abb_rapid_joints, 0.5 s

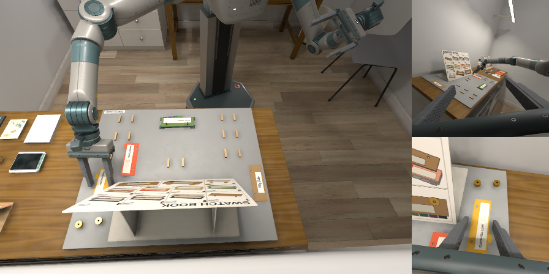R joints 84 75 -105 58 -84 39 7, 633 -833 26, 50 -21 -84, -39 -92 0, 61. L joints 28 26 -1 122 -74 76 -9, 512 100 285, 9 -99 -7, -91 -11 39, 128. Torso joints 655. Base. Camera 981 -592 722, -47 22 -86, 39 92 2
T_ROB_R: MoveAbsJ [83.8,75.3,-105.0,58.3,-84.0,38.6,6.9], vmax, fine, tool0;
T_ROB_R: g_MoveTo 61.1;
T_ROB_L: MoveAbsJ [28.1,26.4,-1.3,121.7,-74.4,76.1,-8.6], vmax, fine, tool0;
T_ROB_L: g_MoveTo 128.0;
Set_torso [654.9];
Set_base [0.0,0.0,0.0];

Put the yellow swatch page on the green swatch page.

T_ROB_R: MoveAbsJ [83.4,75.0,-105.1,58.0,-84.1,37.9,7.0], vmax, fine, tool0;
T_ROB_R: g_MoveTo 43.1;
T_ROB_L: MoveAbsJ [28.2,26.3,-1.5,121.6,-74.5,76.1,-8.6], vmax, fine, tool0;
